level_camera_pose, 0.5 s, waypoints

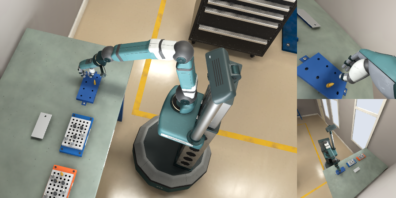R -166 1507 952, 0 100 0, -98 0 20, 16, tips 15 31 125, 23 62 126, 7 62 125. Base. Camera 2451, 9 87 48, 99 -10 0
R458877488500600500402500520016t500500500i500500500m500500500 B500500500

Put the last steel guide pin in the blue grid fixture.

R458884498500600500404500527017
